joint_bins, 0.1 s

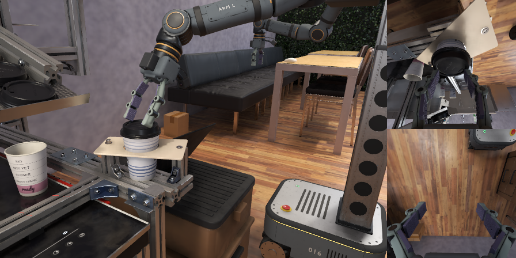R joints 18 25 83 24 -102 -3, 503 -375 805, 0 0 -100, 0 100 0, 106. L joints 3 57 53 32 -54 59, 384 764 782, 11 52 -85, -98 21 0, 58. Torso joints 720. Camera -35 1218 957, 49 -81 -32, -85 -52 2

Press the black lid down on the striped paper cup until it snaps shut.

128 128 128 128 128 128 255 131 126 124 126 130 126 138 128
